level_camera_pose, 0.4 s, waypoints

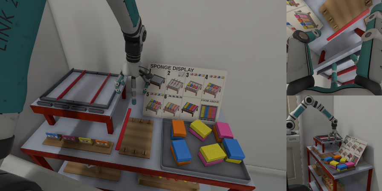R -39 395 549, -6 100 0, -99 -6 14, 108, tips 0 -66 147, 111 -36 131, 36 50 147, -34 48 147, -113 -37 129. Base. Camera 596, 3 62 78, 100 -5 0
R490599387494600500401494514108t500500500i500500500m500500500r500500500l500500500 B500500500

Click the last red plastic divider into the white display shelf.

R491613388492600501401492514077t500513499i503499497m490485499r511485495
